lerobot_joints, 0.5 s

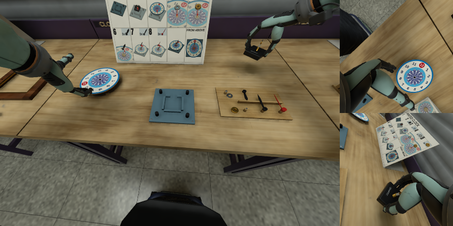R joints 94 62 -38 72 117 -96 16, 699 -245 107, 0 0 -100, 74 67 0, 51, tips 13 7 105, 17 70 105, 3 71 105. L joints 124 105 -83 132 -118 93 38, 528 320 115, 90 12 -43, 42 10 90, 81, tips 13 10 103, 18 -89 104, 3 -90 105. Torso joints 79. Base. Camera 271 9 330, 54 8 -84, 10 -99 -4
{"right_j1.pos": 94.4, "right_j2.pos": 62.2, "right_j3.pos": -37.8, "right_j4.pos": 71.6, "right_j5.pos": 117.0, "right_j6.pos": -96.0, "right_j7.pos": 15.7, "right_grip.pos": 63, "right_thumb_x.pos": 12.6, "right_thumb_y.pos": 6.8, "right_thumb_z.pos": 104.6, "right_index_x.pos": 17.5, "right_index_y.pos": 69.7, "right_index_z.pos": 105.2, "right_middle_x.pos": 3.3, "right_middle_y.pos": 70.6, "right_middle_z.pos": 105.3, "left_j1.pos": 124.3, "left_j2.pos": 104.5, "left_j3.pos": -83.0, "left_j4.pos": 131.6, "left_j5.pos": -117.9, "left_j6.pos": 92.7, "left_j7.pos": 37.6, "left_grip.pos": 100, "left_thumb_x.pos": 12.8, "left_thumb_y.pos": 10.4, "left_thumb_z.pos": 103.3, "left_index_x.pos": 17.8, "left_index_y.pos": -89.1, "left_index_z.pos": 104.2, "left_middle_x.pos": 3.4, "left_middle_y.pos": -89.6, "left_middle_z.pos": 105.2, "t1.pos": 79.3, "forward.pos": 0.0, "left.pos": 0.0, "turn_left.pos": 0.0}

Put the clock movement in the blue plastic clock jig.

{"right_j1.pos": 94.4, "right_j2.pos": 62.2, "right_j3.pos": -37.8, "right_j4.pos": 71.6, "right_j5.pos": 117.0, "right_j6.pos": -96.0, "right_j7.pos": 15.7, "right_grip.pos": 45, "right_thumb_x.pos": 14.0, "right_thumb_y.pos": 27.8, "right_thumb_z.pos": 102.4, "right_index_x.pos": 16.9, "right_index_y.pos": 56.4, "right_index_z.pos": 104.4, "right_middle_x.pos": 3.5, "right_middle_y.pos": 63.5, "right_middle_z.pos": 104.4, "left_j1.pos": 124.3, "left_j2.pos": 104.7, "left_j3.pos": -83.2, "left_j4.pos": 131.8, "left_j5.pos": -120.3, "left_j6.pos": 95.1, "left_j7.pos": 36.9, "left_grip.pos": 100, "left_thumb_x.pos": 12.7, "left_thumb_y.pos": 10.3, "left_thumb_z.pos": 103.3, "left_index_x.pos": 17.8, "left_index_y.pos": -89.0, "left_index_z.pos": 104.3, "left_middle_x.pos": 3.4, "left_middle_y.pos": -89.5, "left_middle_z.pos": 105.2, "t1.pos": 79.3, "forward.pos": -0.1, "left.pos": 0.0, "turn_left.pos": 0.0}
